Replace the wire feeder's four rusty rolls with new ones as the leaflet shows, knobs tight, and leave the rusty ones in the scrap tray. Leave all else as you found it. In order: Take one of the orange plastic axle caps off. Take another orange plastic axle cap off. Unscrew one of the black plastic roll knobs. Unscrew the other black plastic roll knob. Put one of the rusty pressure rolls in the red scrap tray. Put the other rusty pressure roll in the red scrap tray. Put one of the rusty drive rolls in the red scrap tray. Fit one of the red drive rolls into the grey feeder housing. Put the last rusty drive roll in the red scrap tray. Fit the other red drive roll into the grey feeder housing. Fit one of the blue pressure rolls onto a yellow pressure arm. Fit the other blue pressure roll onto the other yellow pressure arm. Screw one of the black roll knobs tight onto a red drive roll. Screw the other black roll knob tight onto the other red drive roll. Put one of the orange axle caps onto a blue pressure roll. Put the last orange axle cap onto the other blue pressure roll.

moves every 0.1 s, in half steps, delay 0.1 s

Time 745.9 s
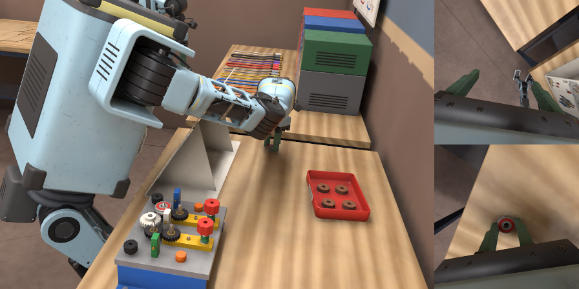C526 R553657576501600500556499417035e531598502 L464610644500600500551500414110e387561652

hold
R500492500
R500476500
R498456500
R496436499500498500500
R493418496500496500500
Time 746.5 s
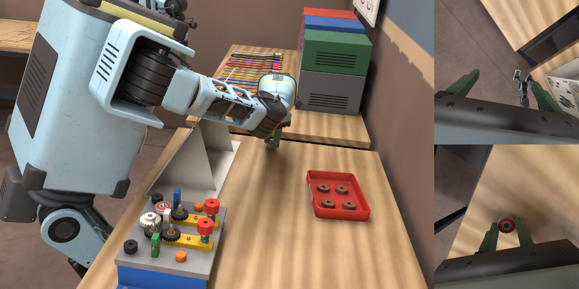C526 R553652576501600500556499417035e532596501 L464610644500600500551500414110e387561652

R488402491
R480396489500496502500e523458489
R476392488498496501500e525444492
R474394488498496500500e525428490
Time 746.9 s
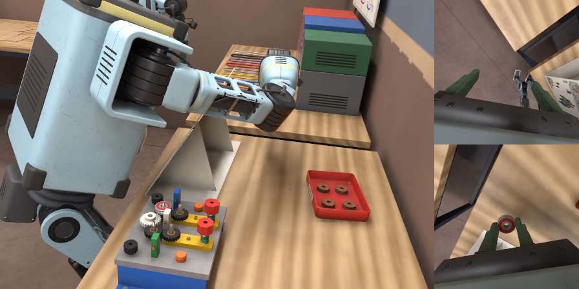C526 R550632574501600500559499419035e537589499 L464610644500600500551500414110e387561652

R472394489500496500500e526412488
R467396490500496502500e521402489
R462398489500496502500e514400491
R457398490500496502500e506396491
